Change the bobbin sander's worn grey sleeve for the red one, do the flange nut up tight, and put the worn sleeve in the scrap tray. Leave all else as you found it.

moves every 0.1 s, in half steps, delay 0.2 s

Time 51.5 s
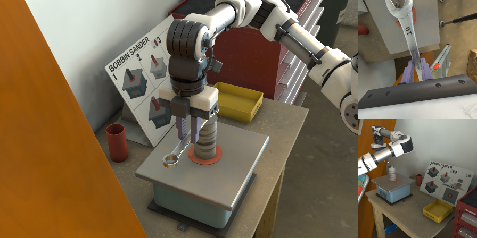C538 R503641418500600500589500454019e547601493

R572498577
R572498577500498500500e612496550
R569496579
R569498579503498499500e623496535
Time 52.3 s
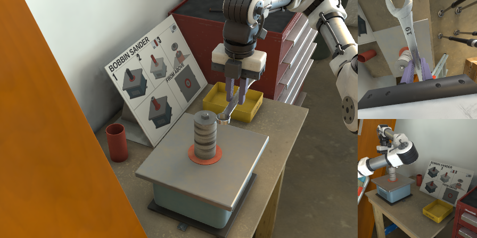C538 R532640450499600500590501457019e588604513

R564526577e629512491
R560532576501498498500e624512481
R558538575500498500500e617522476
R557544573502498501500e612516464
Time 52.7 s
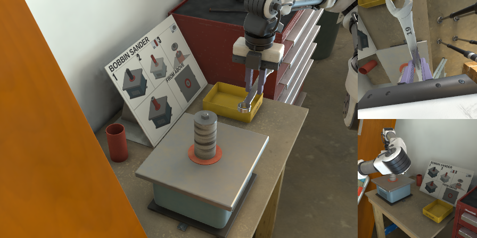C538 R545645467500600500591500458019e617606514

R555548572502498501500e599526464
R553552571
R549554570501498498500
R546562565
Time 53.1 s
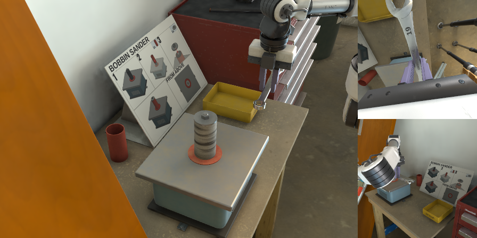C538 R557655482500600500591500460019e640611507

R544570558502498501500
R544576552502498501500
R541578549
R536584545
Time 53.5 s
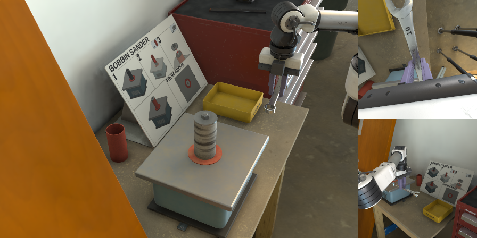C538 R566669495499600500592500461019e654624502

R532590539
R526596531
R520598523
R515600513
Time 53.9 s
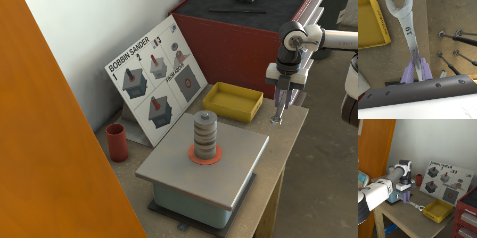C538 R574687504500600500592500461019e663636495

R508596507500498500500
R503578503
R501556504
R501528503
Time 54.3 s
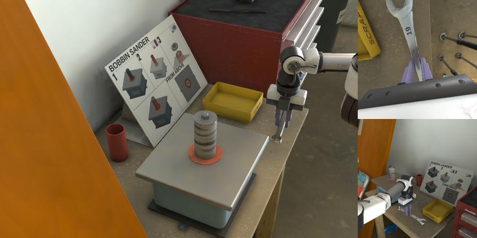C538 R577708506500600499593500462019e666645491

hold
R500500500
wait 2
R498502499
R498506499
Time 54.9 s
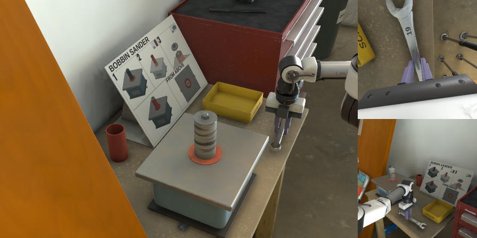C538 R577713507500600500593500462019e666648490

R500510500
R500512500
R500512500e499514497
R500514500
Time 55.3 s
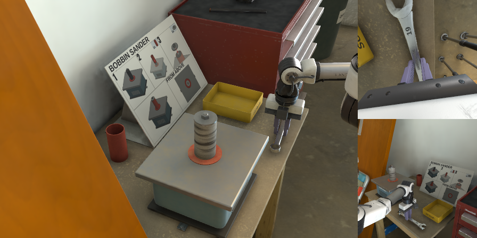C538 R577715507500600500593500462019e665649490

R500512500
R500508500
hold
hold
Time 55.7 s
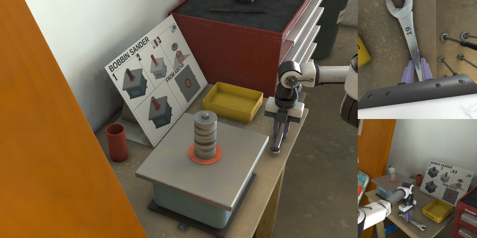C538 R577718507500600500593500462019e665651490

R500502500500500500521
hold
hold
hold
hold
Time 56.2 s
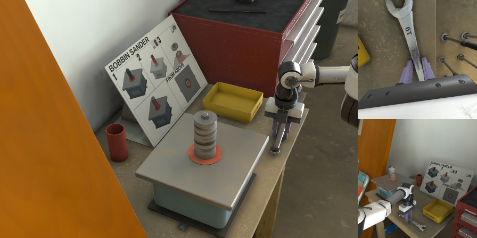C538 R577718507500600500593500462032e665651490

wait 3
R500478500500502500500
R500454500500506500500
R501426498500514500500
R499412496500524500500e500468506
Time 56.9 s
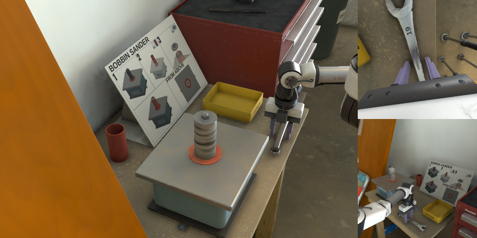C538 R577717507500600500592500462040e665651490

R496416492501532498500
R494428492500536500500
R492442493500538500500
R491450495500540500500
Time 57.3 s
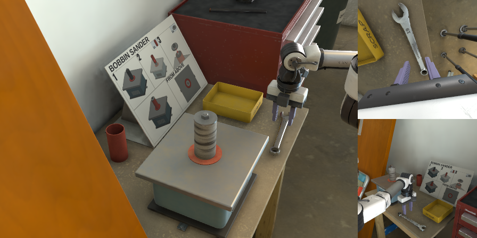C538 R576700506500600500585500448040e666644491

R490456493500540500500
R490460491498540499500e490486512
R490462491498538499500
R488462492500538500500
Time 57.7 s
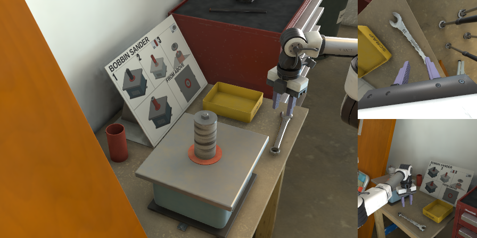C538 R574689505500600501567501426040e664639494

R486458491500538500500
R487454489500540500500
R483452486500540500500e487426508
R479450481500538500500
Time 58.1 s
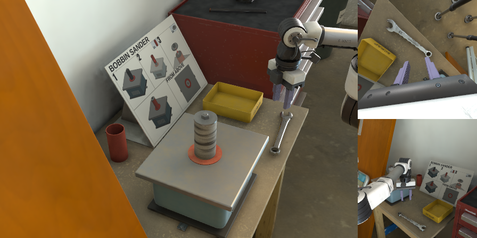C538 R572681503500600500544500410040e662635496

R476448476500538500500
R471448472500538500500
R468446469500540500500
R462446467500540500500
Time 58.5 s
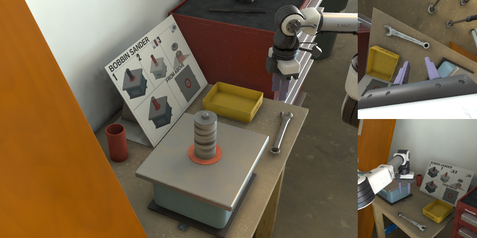C538 R568670499500600500517500401040e658622499

R459448464497538501500
R456452461497538501500
R456454461500540500500e449448515
R455456458500540500500
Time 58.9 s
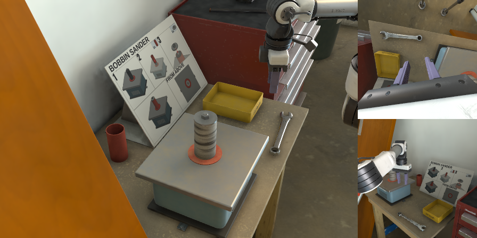C538 R561659492500600500489500401040e650611502

R455460458500538500500e444452510
R455466458500538500500e442464511
R456472461500538500500e441476515
R457478463499540502500e441488519
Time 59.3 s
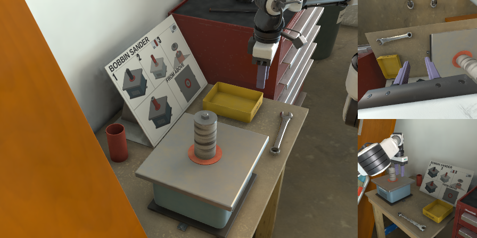C538 R551650483500600500461500408040e639599504

R459482464499540502500e442492517
R458488461500540500500e435502521
R455492458500538500500e424512522
R451494455500538500500e423504517
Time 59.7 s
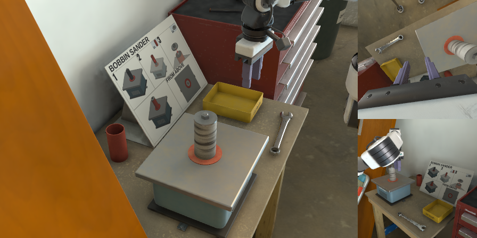C538 R542645475500600500437500422040e626595508

R449492455500540500500e420498512
R450492453500540500500e421492504
R449494455499538502500e421500504
R449496456499538502500e425498499
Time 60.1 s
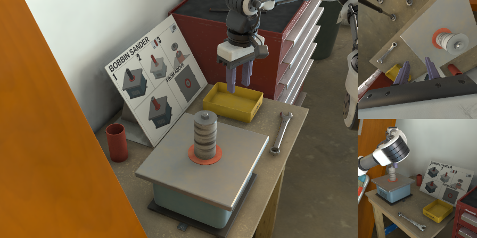C538 R532643466500600501418501443040e610596511

R453494458498540499500e423504497
R456496459500540500500e432498491
R461496464500538500500e442494490
R465498470500538500500e448502492
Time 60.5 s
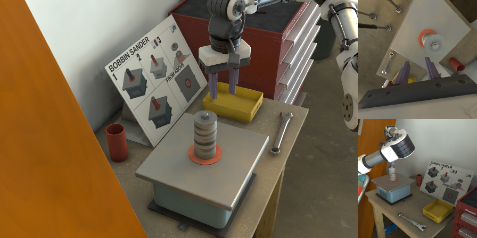C538 R522642457500600500405500468040e593596511

R474500477499540502500e462502494
R480506483499540502500
R487512488500538500500e477508499
R491522489500536500500e478522503
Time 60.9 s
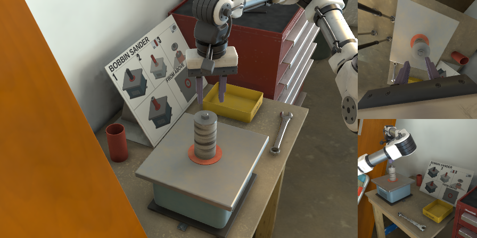C538 R515641450500600500400500496040e582595509

R492524493500530500500
R495520496500524500500
hold
hold
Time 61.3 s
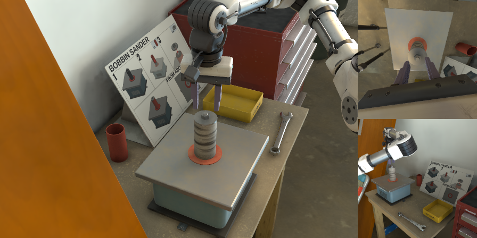C538 R512645448500600500402500522040e579597509

R500500500
hold
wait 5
R500504500
R502510501500498500500
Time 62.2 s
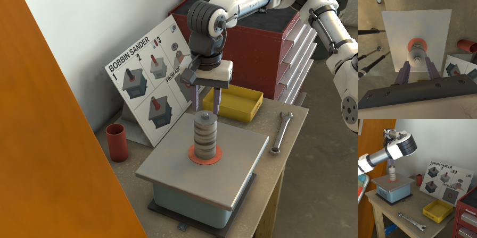C538 R512646448500600500404500527040e579596508

R502516501500496500500
R500520500500494500500
R500518500500494500500
R500514500
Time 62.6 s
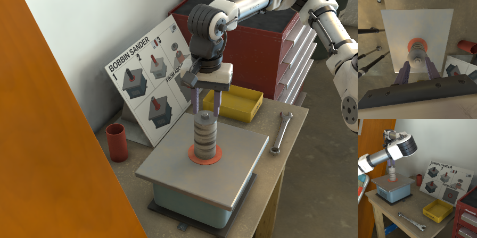C538 R513649448500600500403500525040e579597509

R500506500500498500500
R500502500
hold
hold
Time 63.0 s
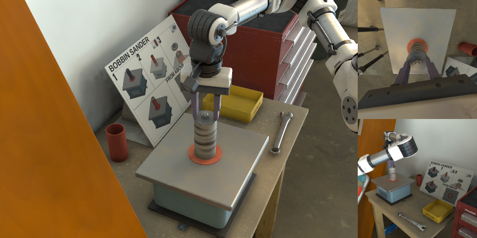C538 R512651448500600500403500523040e578599509

R500500500500500500460
hold
hold
hold
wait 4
